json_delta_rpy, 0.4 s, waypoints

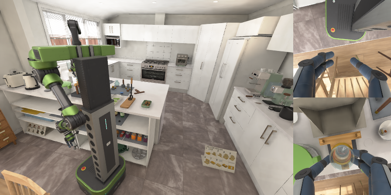R 676 -326 1173, 3 -25 -97, -98 -19 2, 45, tips 0 -32 145, 12 30 146, -12 28 147. L 37 219 762, 0 0 -100, -100 0 0, 40, tips 0 29 145, 12 -28 146, -12 -28 146. Base. Camera -915 584 1675, 44 -78 -44, -86 -51 4

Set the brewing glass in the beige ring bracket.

{"right": {"position": {"x": -1.8, "y": 0.3, "z": -22.6}, "grip": 0.24, "thumb": {"thumb_x": 0.0, "thumb_y": 29.8, "thumb_z": -10.9}, "index": {"index_x": 0.0, "index_y": -26.8, "index_z": -8.9}, "middle": {"middle_x": 0.0, "middle_y": -26.8, "middle_z": -9.8}}, "left": {"grip": 0.32, "thumb": {"thumb_x": 0.0, "thumb_y": 0.2, "thumb_z": 0.0}, "index": {"index_x": 0.0, "index_y": 0.6, "index_z": 0.1}, "middle": {"middle_x": 0.0, "middle_y": 0.6, "middle_z": 0.1}}, "base": {"forward": 0.1, "left": 0.0, "turn_left": 0.0}}
